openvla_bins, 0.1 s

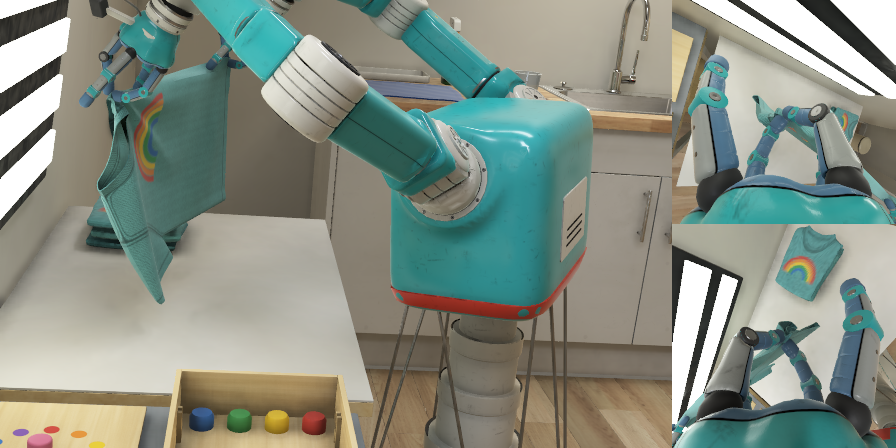R -190 -290 1721, -62 69 38, 73 68 -5, 0, tips 0 -8 121, 75 0 121, 0 5 119, -75 0 122. L -307 -182 1345, -61 71 37, -75 -66 4, 0, tips 0 7 121, 75 0 122, 0 -4 119, -75 0 122. Base. Camera 1343, 8 -96 -28

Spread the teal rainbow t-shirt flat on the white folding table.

129 127 132 128 130 129 0 128 128 128 128 128 128 128 128 128 128 128 128 125 126 133 127 130 128 0 128 128 128 128 128 128 128 128 128 128 128 128 127 127 131
